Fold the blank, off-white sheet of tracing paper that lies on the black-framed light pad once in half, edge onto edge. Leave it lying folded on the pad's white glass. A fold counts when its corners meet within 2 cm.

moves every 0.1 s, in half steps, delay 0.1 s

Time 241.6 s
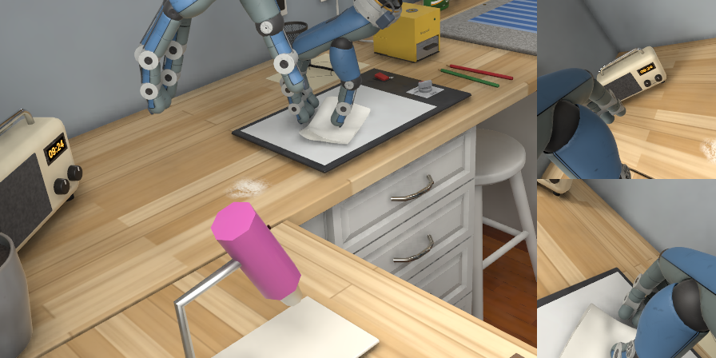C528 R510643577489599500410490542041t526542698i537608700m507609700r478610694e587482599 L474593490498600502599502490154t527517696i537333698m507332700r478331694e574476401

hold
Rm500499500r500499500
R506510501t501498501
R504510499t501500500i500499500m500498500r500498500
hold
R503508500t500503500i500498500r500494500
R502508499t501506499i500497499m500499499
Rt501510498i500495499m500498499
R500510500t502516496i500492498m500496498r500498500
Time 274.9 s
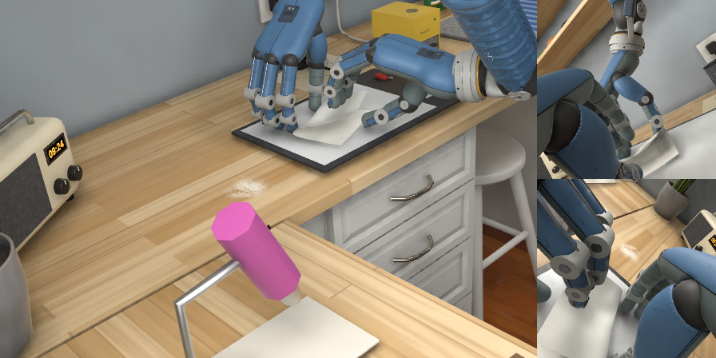C528 R497643584502600497442499419074t526525698i537625700m507625700r478626694e588491613 L525639570438569537559573465040t526458698i537393699m507393699r478391693e558537461

L491502504t500498500r500502500
L489502506i500501500r500501500
L489502506t500499500i500502500m500501500r500502500
L489504506t500499500i500501500
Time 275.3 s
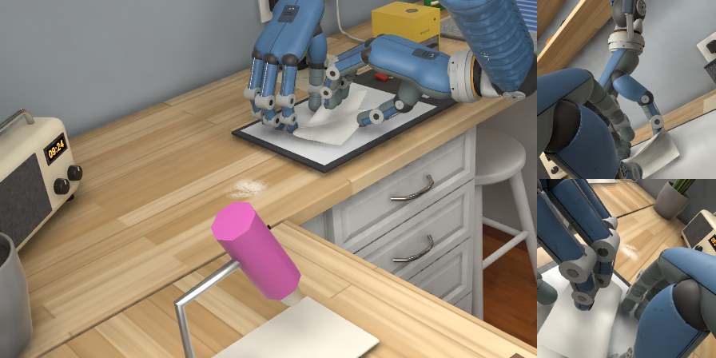C528 R497643584502600497442499419074t526525698i537625700m507625700r478626694e588491613 L523639571438569537559573465037t527457698i537393699m507394699r478393693e558537461

L489504506t500498500i500502500m500502500r500502500
L489504506t500499500i500501500m499500500
L488504507t500496500i500502500m500501500r500503500
L489504506t500501500i500499500m500499500
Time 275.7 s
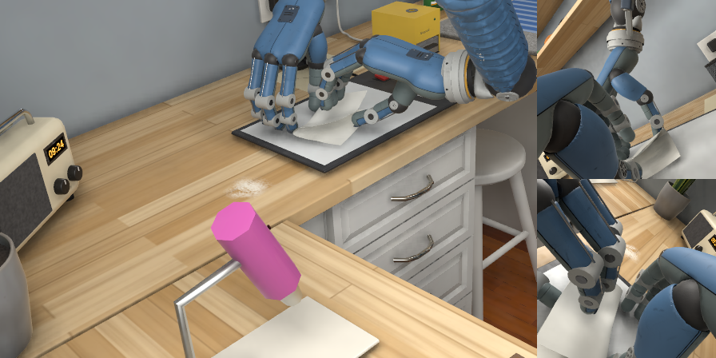C528 R497643584502600497442499419074t526525698i537625700m507625700r478626694e588491613 L520640572438569537559573465034t527455698i537395699m507395699r478395693e558537461

L489506506t500498500i500501500m500501500r500503500
L491506504t500498500i500502500m500503500e493528485
L492504503t500499500i500501500m499500500r500502500e490538480
L492504503t500496500i500502500m500501500r500502500e490540480
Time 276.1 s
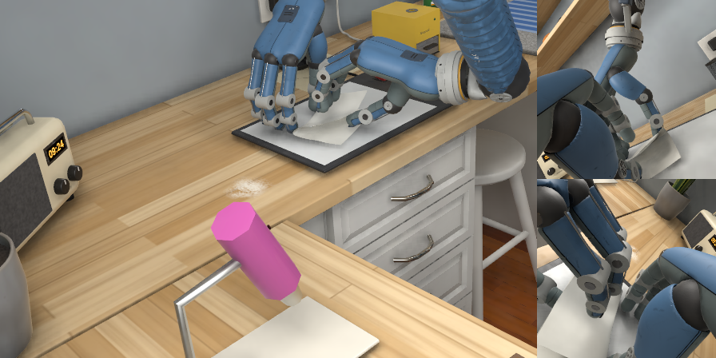C528 R497643584502600497442499419074t526525698i537625700m507625700r478626694e588491613 L518641573438569537559573465030t527453698i537397699m507396699r478398693e558539461

L495502504i500504500m500505500r500503500e495532486
L495504504m500505500
L498506504t499497500i500504500m500505500r500503500
L498504504t499500500i501500500m500499500r500504500
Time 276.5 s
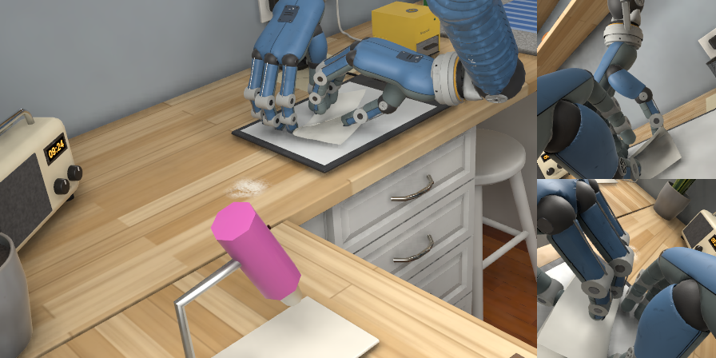C528 R497643584502600497442499419074t526525698i537625700m507625700r478626694e588491613 L517641574438569537559572465024t527450698i537400700m507400699r478401693e558541459

Lt500497500i500502500m500501500
Lt500501500i499500500r499500500
L502500499t500497500i499502500r500498500
Lt500499500i500501500m500502500
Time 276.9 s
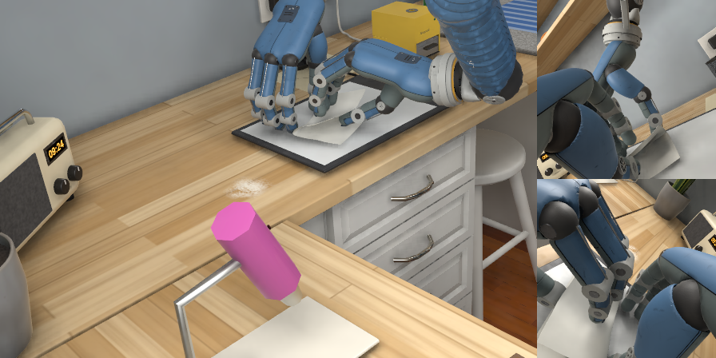C528 R497643584502600497442499419074t526525698i537625700m507625700r478626694e588491613 L516642575438569537559573465021t527448698i537402700m507401699r478404693e558541460

Lt500498500m501500500
Lt500501500m500499500r500501500
Lt500501500m500501500r499500500
Lt500498500i500503500m500503500r500502500
L504502499i500501500m500501500r500504500
L506504498i500502500m500503500r500503500
L508506497t499500500m500501500r500505500
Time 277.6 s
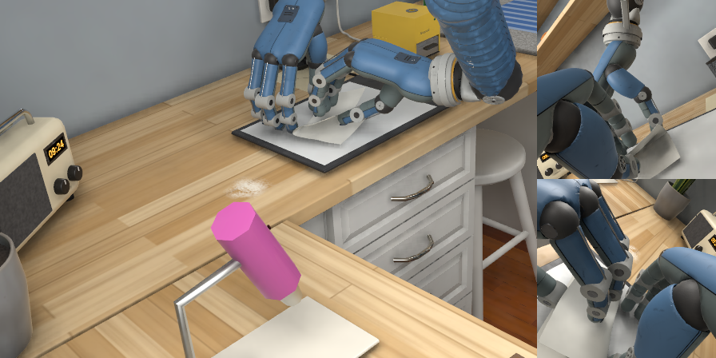C528 R497643584502600497442499419074t526525698i537625700m507625700r478626694e588491612 L516642574438569537559573465015t527445698i537404700m507404699r478406693e558541460

L508506497t500497499i500503499
L508506497t500496500i500505500m500505500r500503500
L508506497r500505500
L509506496m500505500
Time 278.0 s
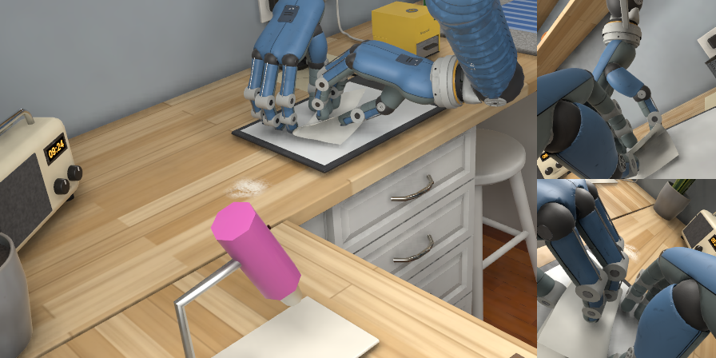C528 R497643584502600497442499419074t526525698i537625700m507625700r478626694e588491612 L517642574438569537559573465009t527442697i537408699m507407700r478409693e558542460

Lt500497500i500505500m500505500r500505500
L506504498t499497500m500505500r500505500
Lt499496500i500505500m500505500r500505500
L502502499t500497500i500505500m500505500r500505500
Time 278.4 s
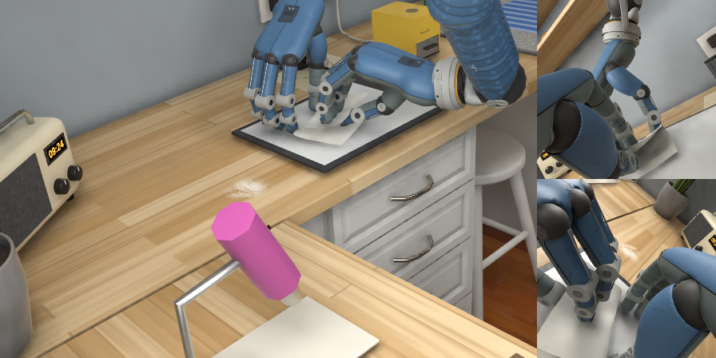C528 R497643584502600497442499419074t526525698i537625700m507625700r478626694e588491612 L518643574438569537559573465000t527439698i537413700m507414700r478415694e558542460

Lt500496500i500505500m500505500
L502500499t500496500i500506500m500505500
Lt500494500
Lt500498499i500504499m500501499
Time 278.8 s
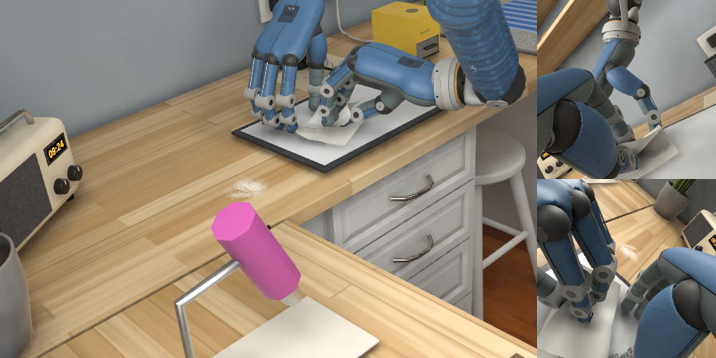C528 R497643584502600497442499419074t526525698i537625700m507625700r478626694e588491612 L517643574438569537559573465000t526438699i537416701m507419700r478419694e558542460

Lt501492498i500506498m500502499
Lt501488496i499509497m500503498
Lt501485496i499510497
Lm500503499
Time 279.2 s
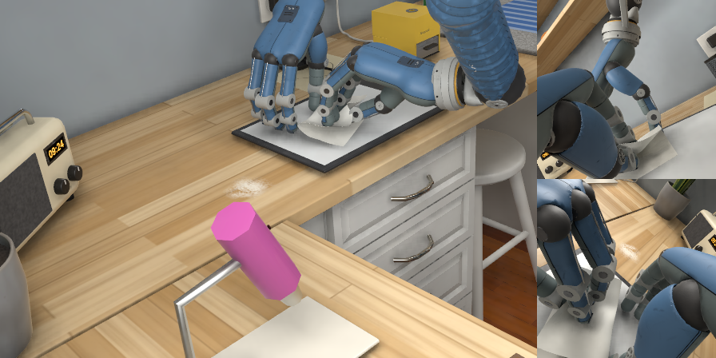C528 R497643584502600497442499419074t526525698i537625700m507625700r478626694e588491612 L517643574438569537559573465000t526438699i537417701m507421699r478419694e558542460

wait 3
L503500500
L501500502t501487496i500508497m500501499
L500500503t501488496i500507497
L497500502t501489497
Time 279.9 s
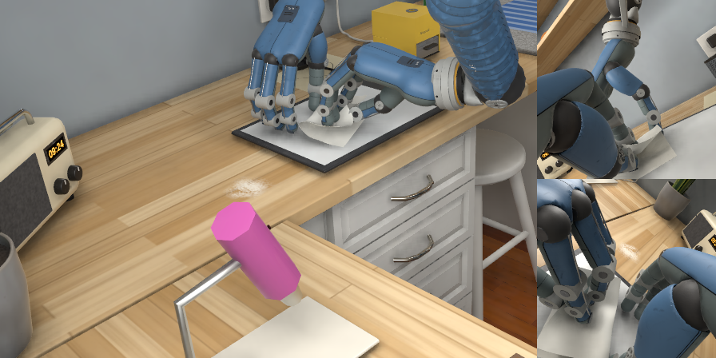C528 R497643584502600497442499419074t526525698i537625700m507625700r478626694e588491612 L517643574438569537559573465000t526439699i537419700m507421699r478419694e558542460

L497500502t501489497i499505499
L495500504t501489497
L495500504
L495500504t501491498
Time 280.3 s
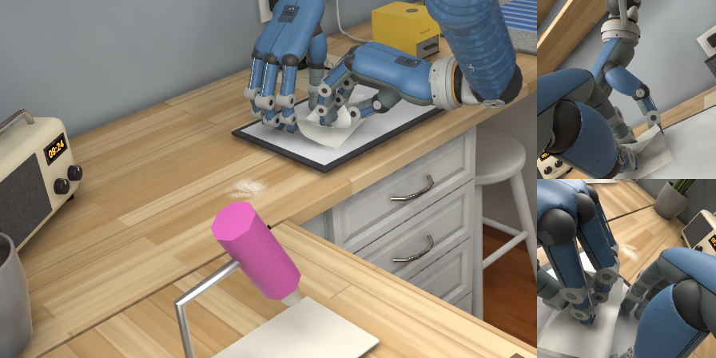C528 R497643584502600497442499419074t526525698i537625700m507625700r478626694e588491612 L516643575438569537559573465000t525438699i537417701m507421699r478419694e558542460

L498500504i500506498m501501500
L498500504
L498500504
L497502502t501493498
